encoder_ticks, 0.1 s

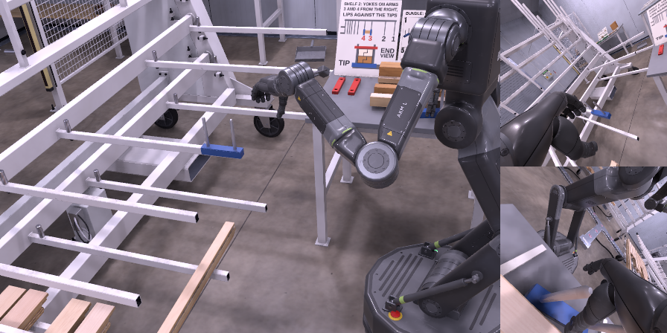R joints -18 52 -2 90 89 -82 -127, 220 -387 65, 16 8 -98, -43 90 0, 96, tips 15 -13 123, 24 106 124, 6 107 126, -10 40 66, -21 39 60. L joints 1 48 12 123 63 -63 -7, 432 313 350, 31 -14 -94, -84 42 -34, 60, tips 15 -9 124, 21 -84 125, 4 -84 125, -12 -85 122, -27 -87 109. Torso joints 390. Base. Camera -419 1462 1076, 54 -64 -54, -80 -59 -10
1846,2637,2026,3071,3063,1118,602,96,15,-13,123,24,106,124,6,107,126,-10,40,66,-21,39,60,2056,2597,2181,3445,2761,1331,1972,60,15,-9,124,21,-84,125,4,-84,125,-12,-85,122,-27,-87,109,390,0,0,2048

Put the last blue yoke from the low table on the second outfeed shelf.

1864,2619,2005,3039,3049,1126,581,96,15,-13,123,24,106,124,6,107,126,-10,40,66,-21,39,60,2056,2597,2181,3445,2761,1331,1972,60,15,-9,124,21,-84,125,4,-84,125,-12,-85,122,-27,-87,109,390,0,0,2048
